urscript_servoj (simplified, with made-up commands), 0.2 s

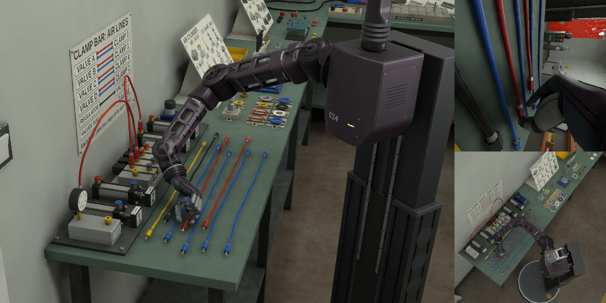R joints 50 59 -88 73 -33 58 2, 437 -222 21, 53 52 -67, -72 70 -3, 10, tips 12 23 104, 12 55 106, 6 37 62, -8 34 56, -18 33 50. Torso joints 770. Base. Camera 1131 990 924, -50 -74 -45, -84 55 3
servoj([0.8703, 1.0234, -1.5279, 1.2766, -0.5676, 1.0106, 0.0354])
rq_move(223)
set_thumb([0.012, 0.023, 0.104])
set_index([0.012, 0.055, 0.106])
set_middle([0.006, 0.037, 0.062])
set_ring([-0.008, 0.034, 0.056])
set_little([-0.018, 0.033, 0.050])
set_torso([0.770])
set_base([0.000, 0.000, 0.0000])

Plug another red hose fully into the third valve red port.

servoj([0.8539, 1.0028, -1.5249, 1.2439, -0.5630, 1.0126, 0.0146])
set_thumb([0.013, 0.023, 0.104])
set_little([-0.017, 0.033, 0.050])
set_base([0.000, 0.000, -0.0005])
